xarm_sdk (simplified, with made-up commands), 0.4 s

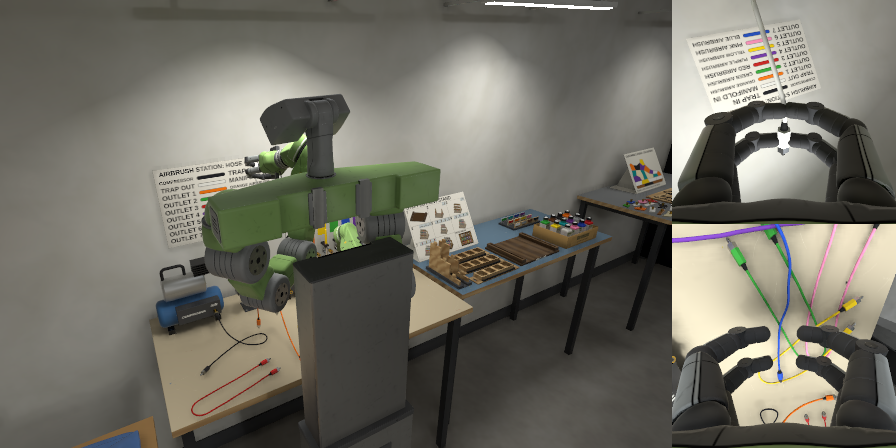R 418 -287 120, -1 -1 -100, -100 -1 1, 25, tips 19 -21 131, 18 21 131, -18 21 131, -18 -21 131. L 495 17 642, 86 34 -38, -21 92 34, 0, tips 19 6 129, 18 -4 129, -18 -11 128, -18 11 129. Base. Camera -754 381 982, 81 -43 -39, -48 -88 -3
right.set_servo_cartesian([417.8, -286.6, 119.8, 179.4, -0.6, -89.2])
right.set_gripper_position(171)
right.move_thumb(18.6, -20.7, 130.8)
right.move_index(18.4, 20.8, 130.6)
right.move_middle(-18.4, 20.7, 130.8)
right.move_ring(-18.4, -20.7, 130.7)
left.set_servo_cartesian([495.2, 17.0, 642.1, 138.4, 59.2, 155.8])
left.set_gripper_position(0)
left.move_thumb(19.0, 6.2, 129.0)
left.move_index(18.4, -3.7, 128.6)
left.move_middle(-18.4, -11.2, 128.0)
left.move_ring(-18.4, 11.3, 128.6)
base.move(0.0, 0.0, 0.0)

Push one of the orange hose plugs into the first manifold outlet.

right.set_servo_cartesian([412.9, -176.7, 108.5, 179.9, 0.1, -54.4])
right.set_gripper_position(170)
right.move_thumb(18.5, -21.0, 130.5)
right.move_index(18.4, 20.5, 130.4)
right.move_middle(-18.4, 21.0, 131.0)
right.move_ring(-18.4, -20.1, 130.7)
left.set_servo_cartesian([496.1, 16.3, 641.9, 138.5, 59.1, 155.9])
left.move_thumb(18.2, -8.2, 117.7)
left.move_index(18.4, 19.2, 109.9)
left.move_middle(-18.4, 11.9, 112.9)
left.move_ring(-18.4, -12.6, 111.3)
base.move(0.0, 0.1, 0.0)
